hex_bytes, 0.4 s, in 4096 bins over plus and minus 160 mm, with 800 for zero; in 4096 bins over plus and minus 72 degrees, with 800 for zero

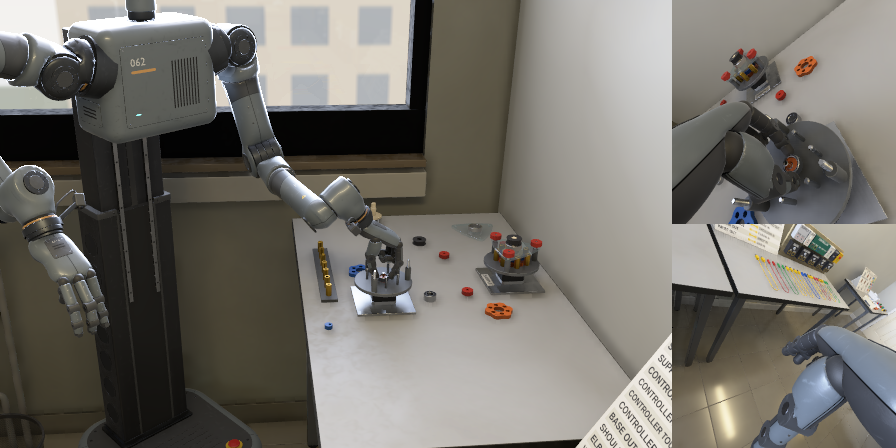R -430 656 1123, 0 100 0, 71 0 -71, 96, tips 17 -13 122, 29 106 123, 6 107 125, -18 107 121. L 122 805 1564, -2 100 1, -96 -2 -27, 9, tips 17 -28 124, 25 -64 125, 6 -44 71, -13 -41 63. Base. Camera 883, 1 40 92, 100 -1 0

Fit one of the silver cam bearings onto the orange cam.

8008008008008008000008008008008008008008008008008008008008057FE820800800800FFF7F480680A800800800800800800800800800800800800
